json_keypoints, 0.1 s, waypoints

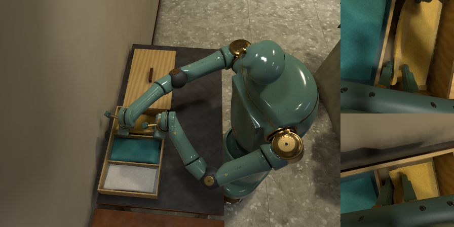R 715 -123 828, 23 -28 -93, -32 -93 21, 22. L 562 -71 829, 30 -30 -91, -32 -93 21, 22. Base. Camera 614 505 1958, -12 -50 -86, -97 23 0
{"right": {"points": [687.2, -88.6, 939.7, 721.4, -103.5, 823.8, 708.2, -142.0, 832.3]}, "left": {"points": [526.2, -34.8, 937.2, 555.1, -90.8, 833.0, 568.4, -51.8, 824.3]}, "base": [0.0, 0.0, 0.000]}

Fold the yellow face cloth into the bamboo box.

{"right": {"points": [688.2, -87.3, 941.2, 722.5, -101.4, 825.2, 709.3, -139.9, 833.4]}, "left": {"points": [527.0, -34.3, 939.1, 556.2, -88.8, 834.1, 569.5, -49.7, 825.9]}, "base": [0.1, 0.2, 0.000]}
